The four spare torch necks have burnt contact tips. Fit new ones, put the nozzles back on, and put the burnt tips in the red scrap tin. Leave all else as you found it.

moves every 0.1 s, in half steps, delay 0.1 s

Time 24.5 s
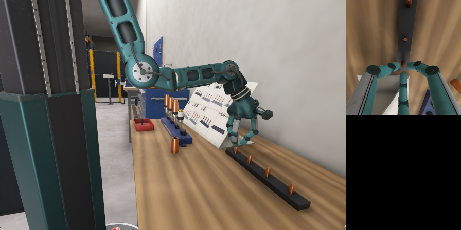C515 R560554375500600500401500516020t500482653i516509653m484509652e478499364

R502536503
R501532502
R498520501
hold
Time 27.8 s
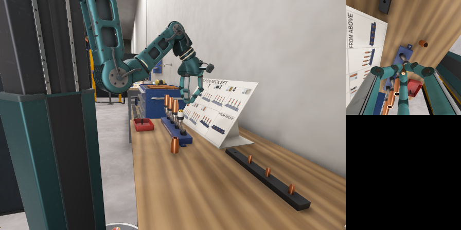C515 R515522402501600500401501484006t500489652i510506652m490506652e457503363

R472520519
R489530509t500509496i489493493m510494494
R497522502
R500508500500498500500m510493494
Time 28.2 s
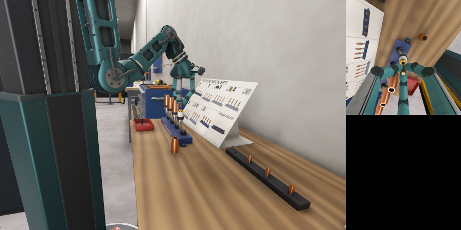C515 R510526405500600500402500481007t500489652i510506652m489506652e454503361

Ri488493493
hold
hold
R500502500
R500504500
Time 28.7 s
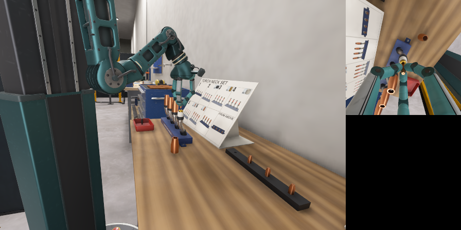C515 R510527405500600500402500480007t500489652i510506652m489506652e453503361

R500508500
R498512501
R498514501
R500514500
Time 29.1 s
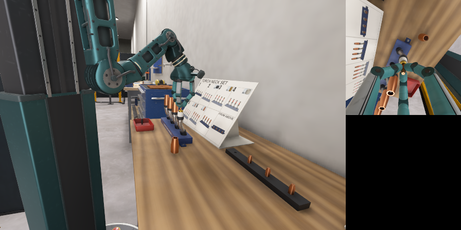C515 R510528405500600500402500480007t500489652i510506652m489506652e453504360

R500512500
R500512500t500511495i487492492m512492493
Rt500509495i489493493m510493494
Ri489493493m510493494
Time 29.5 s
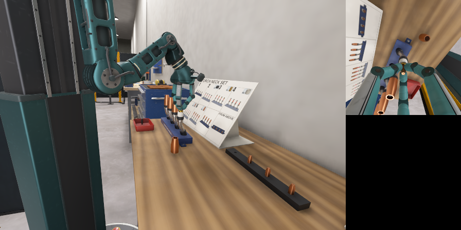C515 R510531405500600500402500480007t500489652i510506652m489506652e452504359

Rt500510495i488492493m511493494
Rt500509495i489493493m510493494
Rt500507497i491494495m508495496
R498500501500502500500t500502499i497498499m503498499
Rt500499500i501500500m499500500
R500500500500504500500t500499500i501501500m499501500
R500498500t500498500i502501500m498501500
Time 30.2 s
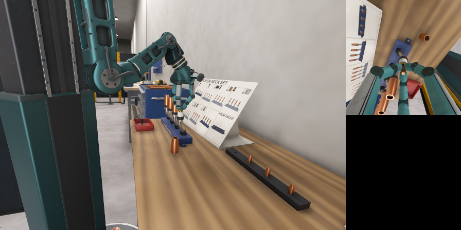C515 R510531405500600500402500481008t500488652i510506653m489506652e452504359

R500480500500502500500t500498500m498501500
R499462498t500494500i506503500m495503500
R496460489500502500500t500489500i510506500m490506500
R493474476t500485500i514508500m486508500
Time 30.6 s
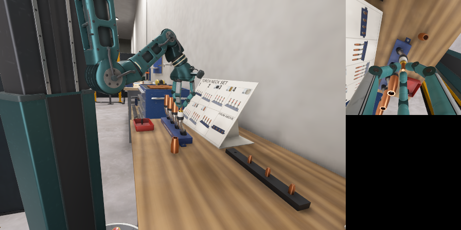C515 R510527405500600500401500483015t500484653i513507653m486508652e453504361

R486502457500504500500t500488500m490506500
R479534440
R479564433500504500500
R483580436500504500500
